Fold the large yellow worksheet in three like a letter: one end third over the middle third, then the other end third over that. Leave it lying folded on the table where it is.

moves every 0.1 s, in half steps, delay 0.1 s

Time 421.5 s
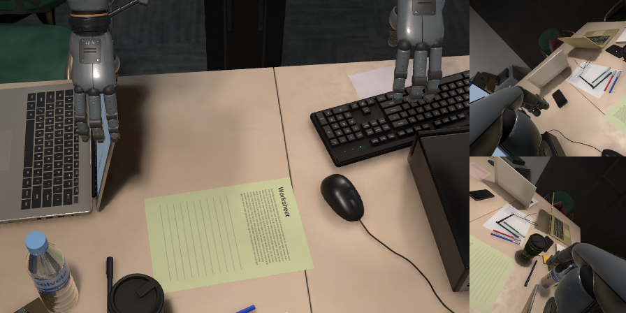C554 R448730446500600500502500400096t517487622i529606624m506607625r482607621e386703536 L563704443499600500499500600096t517513622i529394623m506393625r482393621e617710519

hold
R514482496
R535454492
R550434489
R555430489
R540448491
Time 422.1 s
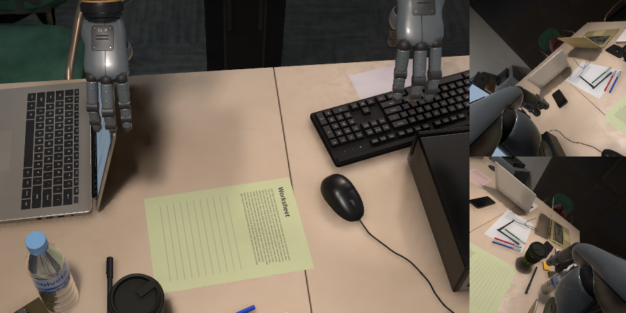C554 R456719444500600500502500400096t517487622i529606623m506607625r482607621e390702528 L563704443499600500499500600096t517513622i529394623m506393625r482393621e617710519

R517476496
hold
hold
hold
hold
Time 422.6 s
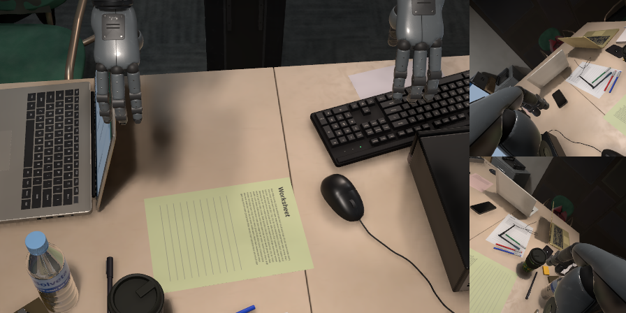C554 R459715443500600500502500400096t517487622i529606623m506607625r482607621e393701522 L563704443499600500499500600096t517513622i529394623m506393625r482393621e617710519

hold
R504502500502500499500
R515510498506502494500e505498492
R530520495510502489500e509494485
R545528493515504486500e515494476
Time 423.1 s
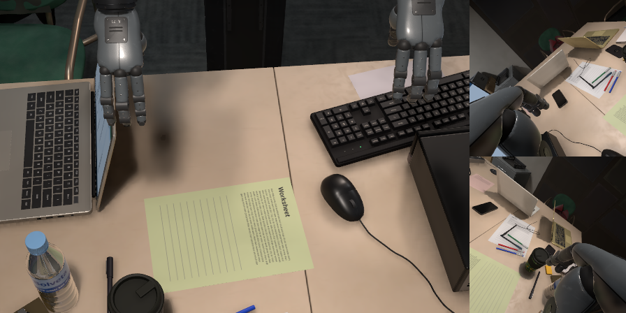C554 R463717443504600504501504400096t517487622i529606623m506607625r482607621e394700521 L563704443499600500499500600096t517513622i529394623m506393625r482393621e617709519

R558536491520506483500e523494466
R571544493525508479500e531490459
R581550496529512479500e534486457
R587552499533516481500e541480453
R592556503535520485500e551472446
